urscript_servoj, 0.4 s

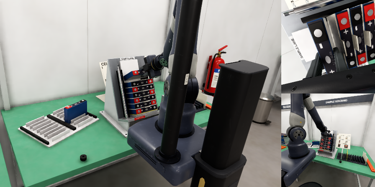R joints 28 15 132 130 28 -60, 439 -109 316, 82 -2 -58, -58 1 -82, 27. Torso joints 589. Base. Camera -484 636 704, 71 -58 -40, -60 -80 8
servoj([0.4894, 0.2601, 2.3077, 2.2637, 0.4920, -1.0391])
rq_move(193)
set_torso([0.589])
set_base([0.000, 0.000, 0.0000])

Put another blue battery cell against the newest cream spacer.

servoj([0.4504, 0.3497, 2.2665, 2.3910, 0.5217, -1.1462])
rq_move(252)
set_base([0.000, 0.000, 0.0001])
